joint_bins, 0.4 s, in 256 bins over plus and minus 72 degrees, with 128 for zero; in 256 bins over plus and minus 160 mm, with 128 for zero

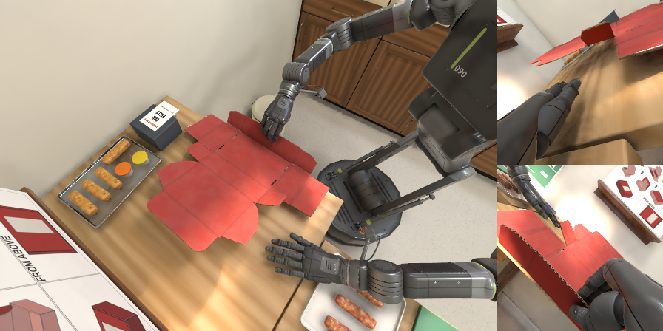R joints 38 42 -46 95 72 -33 -26, 549 -125 897, 36 30 -89, 55 70 45, 0, tips 16 40 123, 17 53 125, 3 50 125, -12 46 120, -27 49 109. L joints 35 40 -38 74 83 -29 -37, 606 246 829, 35 -24 -91, -76 49 -42, 30, tips 56 -104 74, 27 -144 96, 4 -153 102, -18 -145 98, -40 -123 85. Torso joints 322. Base. Camera 760 287 1539, -13 -46 -88, -96 29 -1

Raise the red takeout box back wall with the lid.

127 128 128 128 130 130 126 0 127 128 127 128 128 128 128 128 128 128 128 128 128 128 128 128 127 128 126 128 128 127 79 128 128 128 128 128 128 128 128 128 128 128 128 128 128 128 128 128 128 128
